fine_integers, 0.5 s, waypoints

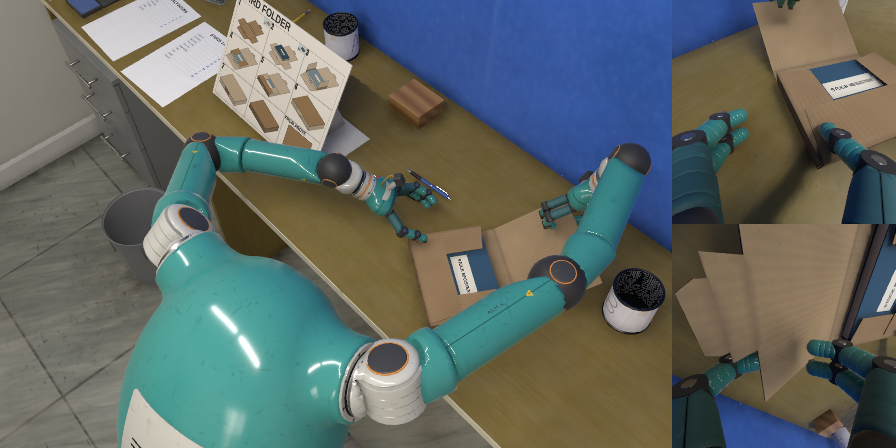R 673 -254 75, -11 34 -94, -73 61 30, 41, tips 0 -29 129, 12 30 131, -12 30 131. L 534 -5 45, 38 -74 -56, -90 -44 -4, 79, tips 0 49 146, 12 -48 147, -12 -48 147. Base. Camera -272 -508 1302, 43 42 -80, 62 -78 -7
67312,-25442,7488,-12509,27835,5542,4125,0,-2855,12923,1151,2991,13071,-1151,2968,13050,53381,-493,4505,20422,-13067,11125,7948,0,4859,14555,1151,-4799,14690,-1151,-4798,14693,0,0,0

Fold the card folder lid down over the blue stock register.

65646,-24070,10858,-12634,27465,7245,4192,0,-3074,12932,1151,2969,13042,-1152,2992,13094,53482,-409,4028,20612,-13239,11059,7657,0,4581,14644,1151,-4851,14722,-1152,-4831,14676,13,3,5
